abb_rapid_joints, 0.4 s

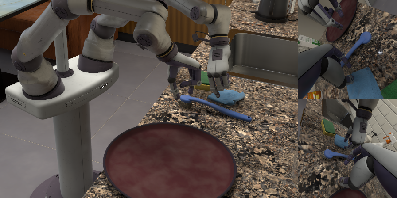R joints -15 42 59 8 55 -62, 643 -110 101, 17 -4 -98, 40 91 3, 18, tips 16 23 137, 25 79 138, 5 36 99, -11 31 88. L joints -21 55 47 -6 55 -59, 689 56 54, 25 23 -94, -33 93 14, 6, tips 17 -31 137, 24 -71 138, 5 -36 98, -11 -31 88. Camera 1149 -1034 694, -49 71 -51, 81 59 4
T_ROB_R: MoveAbsJ [-14.6,41.6,58.8,8.3,54.7,-62.3], vmax, fine, tool0;
T_ROB_R: g_MoveTo 17.7;
T_ROB_R: Set_thumb [16.3,23.3,136.6];
T_ROB_R: Set_index [24.9,78.8,138.3];
T_ROB_R: Set_middle [5.5,36.2,98.7];
T_ROB_R: Set_ring [-10.9,30.7,88.2];
T_ROB_L: MoveAbsJ [-20.9,55.0,47.2,-5.5,54.9,-58.9], vmax, fine, tool0;
T_ROB_L: g_MoveTo 5.9;
T_ROB_L: Set_thumb [16.8,-30.9,136.6];
T_ROB_L: Set_index [24.2,-70.8,138.0];
T_ROB_L: Set_middle [5.5,-36.0,98.3];
T_ROB_L: Set_ring [-10.9,-30.9,87.9];

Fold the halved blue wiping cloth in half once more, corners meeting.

T_ROB_R: Set_thumb [16.2,23.2,137.2];
T_ROB_R: Set_index [24.4,79.0,138.3];
T_ROB_R: Set_middle [5.5,36.2,98.9];
T_ROB_R: Set_ring [-10.9,30.8,88.4];
T_ROB_L: MoveAbsJ [-20.0,51.3,53.1,-8.9,49.2,-41.7], vmax, fine, tool0;
T_ROB_L: g_MoveTo 5.6;
T_ROB_L: Set_index [24.1,-71.0,137.7];
T_ROB_L: Set_middle [5.5,-35.6,98.0];
T_ROB_L: Set_ring [-11.0,-31.0,88.1];
